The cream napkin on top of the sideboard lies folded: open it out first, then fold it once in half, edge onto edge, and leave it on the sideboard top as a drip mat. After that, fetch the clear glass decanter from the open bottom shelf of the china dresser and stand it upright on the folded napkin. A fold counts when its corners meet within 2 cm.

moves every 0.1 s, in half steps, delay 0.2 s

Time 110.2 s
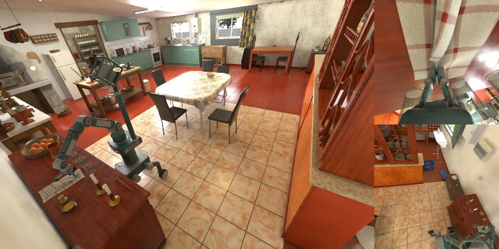C534 R240744460488596526420475554002

R502496502502500502500
hold
R500496502500500500515
hold
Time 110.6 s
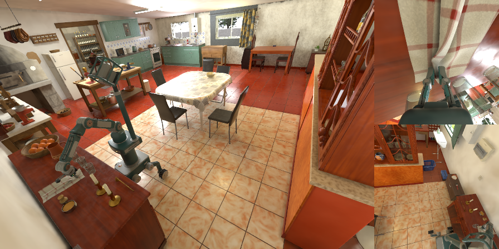C534 R241745459483594530421469553007

R502494502500500500516
hold
R500494502
hold
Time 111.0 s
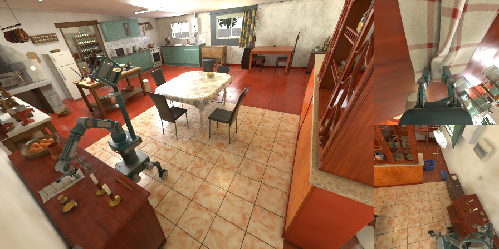C534 R241745459483594530421469553029

R500496502498500498500
R506494497495500492500
R511490493491500487505
R517486486486500481500
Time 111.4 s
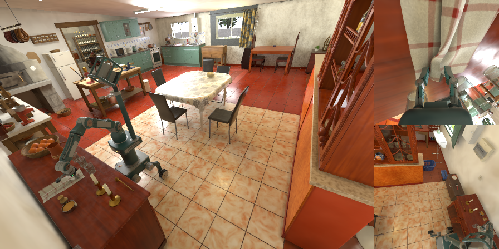C534 R242744459485595529420471553029

R520482484485500475505
R516468482488500479500
R506452483491500489500
R501448488495500494500
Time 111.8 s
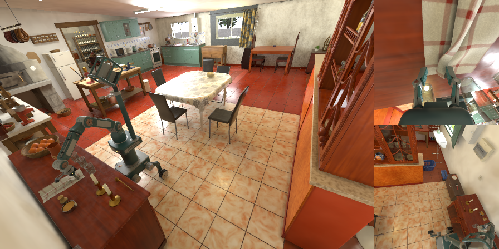C534 R246740455499598519417488555036

R497456492
R498474496
hold
hold
